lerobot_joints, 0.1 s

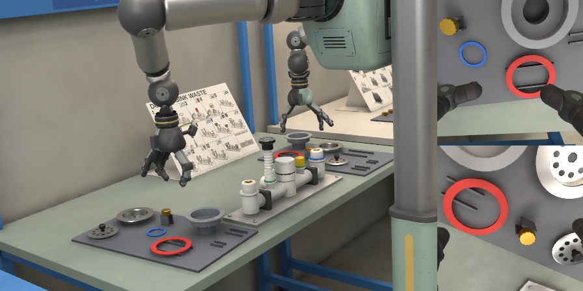R joints 80 55 -108 79 -63 0 -98, 531 -420 115, -1 0 -100, -84 -54 0, 120, tips 0 -70 145, 23 102 129, 0 68 147, -23 103 129. L joints 95 65 -122 116 -64 -10 131, 411 351 161, -1 0 -100, -99 12 1, 52, tips 0 37 136, 23 -101 131, 0 -33 134, -23 -101 130. Torso joints 937. Base. Camera -706 1397 641, 65 -72 -25, -75 -65 -9
{"right_j1.pos": 80.4, "right_j2.pos": 54.7, "right_j3.pos": -108.4, "right_j4.pos": 79.3, "right_j5.pos": -63.3, "right_j6.pos": -0.5, "right_j7.pos": -97.6, "right_grip.pos": 95, "right_thumb_x.pos": 0.0, "right_thumb_y.pos": -69.7, "right_thumb_z.pos": 144.9, "right_index_x.pos": 23.0, "right_index_y.pos": 102.5, "right_index_z.pos": 129.2, "right_middle_x.pos": 0.0, "right_middle_y.pos": 67.9, "right_middle_z.pos": 146.6, "right_ring_x.pos": -23.0, "right_ring_y.pos": 102.8, "right_ring_z.pos": 128.6, "left_j1.pos": 94.7, "left_j2.pos": 65.0, "left_j3.pos": -122.0, "left_j4.pos": 115.5, "left_j5.pos": -64.0, "left_j6.pos": -9.5, "left_j7.pos": 130.6, "left_grip.pos": 41, "left_thumb_x.pos": 0.0, "left_thumb_y.pos": 37.1, "left_thumb_z.pos": 135.6, "left_index_x.pos": 23.0, "left_index_y.pos": -100.6, "left_index_z.pos": 131.0, "left_middle_x.pos": 0.0, "left_middle_y.pos": -32.7, "left_middle_z.pos": 134.4, "left_ring_x.pos": -23.0, "left_ring_y.pos": -101.1, "left_ring_z.pos": 130.0, "t1.pos": 937.1, "forward.pos": 0.0, "left.pos": 0.0, "turn_left.pos": 0.0}

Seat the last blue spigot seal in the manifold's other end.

{"right_j1.pos": 80.5, "right_j2.pos": 51.5, "right_j3.pos": -109.2, "right_j4.pos": 69.1, "right_j5.pos": -63.0, "right_j6.pos": 3.6, "right_j7.pos": -103.5, "right_grip.pos": 95, "right_thumb_x.pos": 0.0, "right_thumb_y.pos": -69.7, "right_thumb_z.pos": 145.0, "right_index_x.pos": 23.0, "right_index_y.pos": 102.5, "right_index_z.pos": 129.2, "right_middle_x.pos": 0.0, "right_middle_y.pos": 68.0, "right_middle_z.pos": 146.8, "right_ring_x.pos": -23.0, "right_ring_y.pos": 102.8, "right_ring_z.pos": 129.0, "left_j1.pos": 91.1, "left_j2.pos": 62.0, "left_j3.pos": -120.8, "left_j4.pos": 107.3, "left_j5.pos": -61.2, "left_j6.pos": -8.0, "left_j7.pos": 144.2, "left_grip.pos": 44, "left_thumb_x.pos": 0.0, "left_thumb_y.pos": 38.2, "left_thumb_z.pos": 135.3, "left_index_x.pos": 23.0, "left_index_y.pos": -102.6, "left_index_z.pos": 129.1, "left_middle_x.pos": 0.0, "left_middle_y.pos": -34.4, "left_middle_z.pos": 133.8, "left_ring_x.pos": -23.0, "left_ring_y.pos": -103.4, "left_ring_z.pos": 129.2, "t1.pos": 936.1, "forward.pos": 0.1, "left.pos": 0.0, "turn_left.pos": 0.0}
